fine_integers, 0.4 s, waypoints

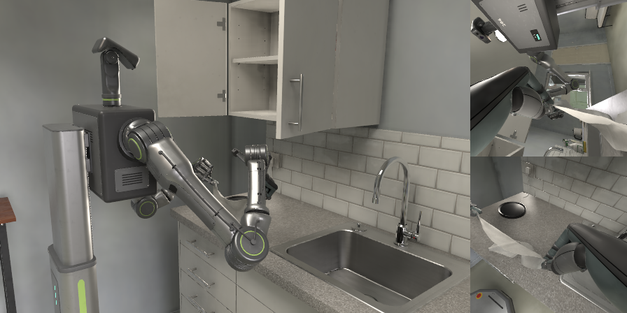R 475 -268 1089, -15 36 -92, 97 21 -8, 0, tips 18 47 149, 20 62 150, 7 54 75, -12 51 67, -26 50 61. L 477 4 1097, 13 -95 -29, 82 27 -51, 0, tips 12 -49 148, 20 -62 149, 8 -53 75, -12 -51 67, -26 -49 60. Camera -366 -1329 1530, 57 80 -20, 81 -58 0
47499,-26766,108851,-17607,-21522,-2621,0,1751,4683,14947,1955,6240,14971,726,5404,7497,-1182,5099,6677,-2604,4965,6072,47659,366,109734,8917,19039,-13147,0,1222,-4856,14831,1981,-6189,14939,775,-5330,7506,-1227,-5144,6654,-2625,-4939,6047

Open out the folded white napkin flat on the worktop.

46711,-27484,109071,-17383,-21922,-2001,0,1876,6109,14521,2142,5057,14599,727,5347,7490,-1199,5120,6677,-2515,4879,6132,46738,296,108809,9285,18770,-13512,0,1853,-6069,14477,2133,-5192,14577,773,-5330,7494,-1271,-5093,6690,-2575,-4936,6047
